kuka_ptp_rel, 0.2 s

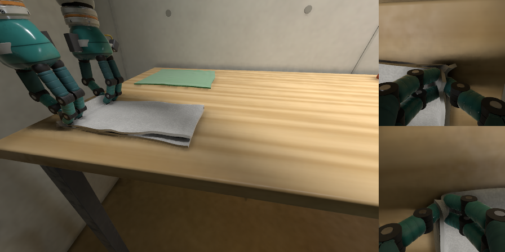R joints 112 15 -78 42 -86 89 -6, 582 51 21, -10 -1 -99, -56 -83 6, 0, tips 0 -7 146, 12 10 146, -12 9 147. L joints 94 56 -67 105 84 -83 -55, 496 108 23, 3 -10 -99, 57 82 -6, 0, tips 0 7 146, 12 -9 146, -12 -7 147. Torso joints 401. Base. Head -20 32. Camera 182 -31 149, 80 -29 -53, -34 -94 0

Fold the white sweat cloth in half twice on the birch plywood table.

R: PTP_REL {A1 -0.01, A2 0.73, A3 0.18, A4 1.16, A5 0.13, A6 -0.01, A7 0.61}
L: PTP_REL {A1 0.37, A2 -0.15, A3 -0.11, A4 0.28, A5 -0.21, A6 -0.41, A7 0.51}
